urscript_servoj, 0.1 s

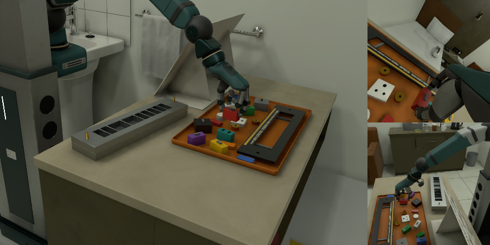R joints 93 46 77 19 5, 41 -703 80, 5 -1 -100, -13 -99 0, 25, tips 15 18 124, 15 72 125, 6 45 63. Torso joints 559. Base. Camera -858 -1008 475, 81 41 -43, 48 -88 6
servoj([1.6238, 0.8038, 1.3513, 0.3356, 0.0908])
rq_move(187)
set_thumb([0.015, 0.018, 0.124])
set_index([0.015, 0.072, 0.125])
set_middle([0.006, 0.045, 0.063])
set_torso([0.559])
set_base([0.000, 0.000, 0.0000])

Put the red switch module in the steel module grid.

servoj([1.6371, 0.7223, 1.4755, 0.2947, 0.0829])
rq_move(229)
set_thumb([0.016, 0.037, 0.120])
set_index([0.018, 0.052, 0.120])
set_base([0.000, 0.000, 0.0001])
